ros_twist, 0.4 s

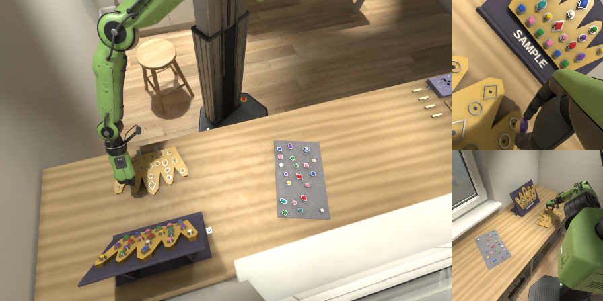R 140 -732 61, -10 -19 -98, 91 -42 -1, 12, tips 15 28 124, 16 66 126, 7 44 67, -10 42 60. Base. Camera 579 -661 882, -29 30 -91, 71 71 0

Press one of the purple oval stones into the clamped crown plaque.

twist: {linear: {x: -0.126, y: -0.018, z: -0.014}, angular: {x: 0.05, y: 0.09, z: -0.15}}
gripper: {position: 0.000}
thumb: {thumb_x: 0.000, thumb_y: 0.000, thumb_z: 0.000}
index: {index_x: 0.000, index_y: 0.000, index_z: 0.000}
middle: {middle_x: 0.000, middle_y: 0.000, middle_z: 0.000}
ring: {ring_x: 0.000, ring_y: 0.000, ring_z: 0.000}
cmd_vel: {linear: {x: 0.000, y: 0.000}, angular: {z: 0.000}}
